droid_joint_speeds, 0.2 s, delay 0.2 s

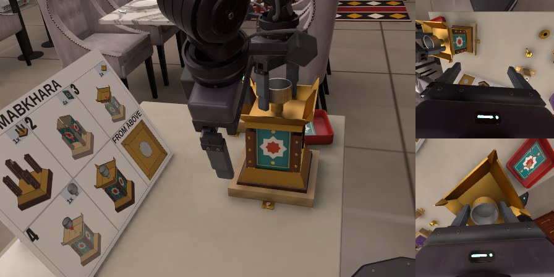R joints 127 0 -106 91 -72 36 33, 418 76 953, -1 1 -100, -50 -86 0, 69. L joints -7 126 14 104 -67 57 127, 429 332 1025, 1 -41 -91, -2 91 -41, 110. Torso joints 606. Camera 297 763 1296, 31 -79 -53, -94 -32 -8

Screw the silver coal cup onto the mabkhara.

[0.13, -0.05, -0.14, 0.01, 0.18, 0.12, -1.09, 0.38, 0.00, 0.00, 0.00, 0.00, 0.00, 0.00, 0.00, 0.00, 0.000]
